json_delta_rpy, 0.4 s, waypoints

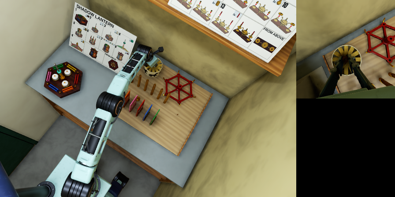R 823 86 103, 40 -11 -91, -26 -97 0, 20. Base. Camera 153 -121 1321, 34 8 -93, 52 -84 12

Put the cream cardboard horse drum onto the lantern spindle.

{"arm": {"position": {"x": -1.0, "y": 0.1, "z": 14.9}, "rotation": {"roll": -0.1, "pitch": 0.1, "yaw": 0.0}, "grip": 0.00}, "base": {"forward": -0.1, "left": 0.1, "turn_left": 0.0}}
